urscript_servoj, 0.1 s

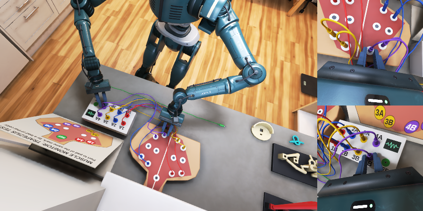R joints 74 24 -94 75 74 -37 6, 613 -20 856, 43 48 -76, 75 -66 0, 19. L joints 68 61 -93 106 32 -58 79, 540 327 847, 62 15 -77, 23 -97 -1, 19. Torso joints 394. Base. Camera 747 370 1632, -36 -18 -92, -58 81 6
servoj([1.2973, 0.4224, -1.6351, 1.3033, 1.2951, -0.6402, 0.1087]) # right
rq_move(212) # right
servoj([1.1943, 1.0668, -1.6283, 1.8429, 0.5543, -1.0098, 1.3863]) # left
rq_move(210) # left
set_torso([0.394])
set_base([0.000, 0.000, 0.0000])

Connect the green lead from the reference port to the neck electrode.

servoj([1.3281, 0.4672, -1.6353, 1.3748, 1.2961, -0.6906, 0.1245]) # right
servoj([1.2254, 1.1107, -1.6101, 1.9313, 0.5905, -1.0690, 1.3614]) # left
